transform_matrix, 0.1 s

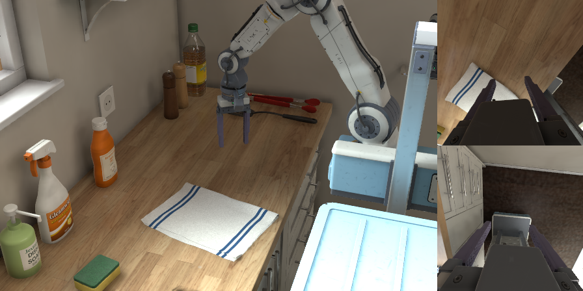R 607 54 1109, 0 0 -100, 0 -100 0, 80. L 340 560 1052, 0 0 -100, 56 -83 0, 60. Camera -1005 106 1850, 81 30 -50, 34 -94 -2
right matrix: 1.000 -0.001 0.000 0.607 -0.001 -1.000 0.000 0.054 0.000 0.000 -1.000 1.109; gripper: 0.080
left matrix: 0.830 0.558 -0.003 0.340 0.558 -0.830 0.001 0.560 -0.002 -0.003 -1.000 1.052; gripper: 0.060

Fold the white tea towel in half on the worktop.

done
